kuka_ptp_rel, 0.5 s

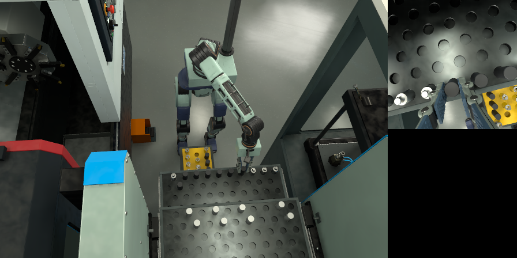R joints 24 43 52 82 -44 60 38, 654 73 339, 26 -2 -97, -5 -100 0, 24. Torso joints 454. Base. Camera 1144 -276 1723, -46 10 -88, 13 99 4

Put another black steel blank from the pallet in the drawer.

PTP_REL {A1 -0.04, A2 0.24, A3 -0.35, A4 0.40, A5 -0.21, A6 -0.65, A7 0.18}
GRIP(14.0)
